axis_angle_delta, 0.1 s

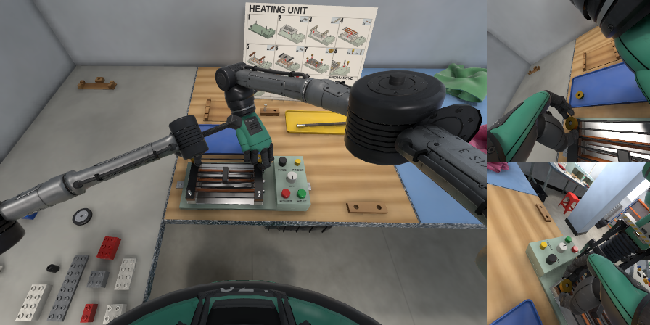R 459 -41 867, 0 0 -100, -87 -48 0, 29, tips 15 25 124, 23 70 125, 6 70 125, -10 41 66, -21 39 59. L 461 135 867, 0 0 -100, -88 -48 0, 28, tips 15 -26 124, 24 -68 125, 6 -69 125, -10 -41 66, -21 -39 59. Base. Head 0 52. Camera 98 0 1363, 57 0 -82, 0 -100 0

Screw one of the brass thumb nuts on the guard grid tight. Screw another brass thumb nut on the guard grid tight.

right position: 0.0 0.0 0.0; rotation: 0.00 0.01 -1.00 1.0; gripper: 2.3; thumb: 0.0 0.3 0.0; index: 0.0 -0.5 0.0; middle: 0.0 -0.5 0.0; ring: 0.0 -0.1 0.0; little: 0.0 -0.1 0.0
left position: 0.0 0.0 0.0; rotation: 0.00 0.01 -1.00 1.0; gripper: 0.4; thumb: 0.3 -3.0 -1.1; index: -0.2 1.6 -0.5; middle: -0.1 1.5 -0.6; ring: 0.0 0.0 -0.3; little: 0.0 0.0 -0.3
